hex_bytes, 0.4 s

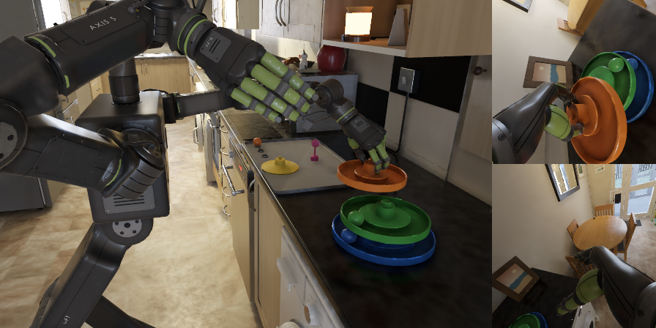R 62 97 526, 76 61 22, 28 0 -96, 96, tips 15 -12 123, 21 106 124, 4 106 125, -13 107 122, -28 104 102. L 331 363 897, 42 89 19, -45 2 89, 36, tips 15 -20 124, 24 -71 125, 6 -71 125, -10 -43 56, -22 -42 51. Base. Camera 528, 0 37 93, 100 1 0

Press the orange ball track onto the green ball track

7FD8047FE80080080000080080080080080080080080080080080080080080080095B46D7DD84C8298A9C6A800800800800800800800800800800800800800800800800800800
